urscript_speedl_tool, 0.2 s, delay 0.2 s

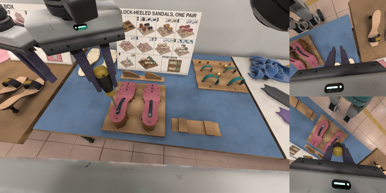R -104 227 201, 0 100 1, -92 0 -39, 32. L -343 288 285, 0 100 0, -95 0 31, 19. Head 3 55. Camera 468, 0 82 58, 100 0 0

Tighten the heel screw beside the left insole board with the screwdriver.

speedl(in_tool([0.000, 0.000, 0.012, 0.00, 0.00, 0.00]), a=5) # right
rq_move(255) # right
speedl(in_tool([0.000, 0.000, 0.000, 0.00, 0.00, 0.00]), a=5) # left
rq_move(217) # left
set_head([0.00, 0.00])
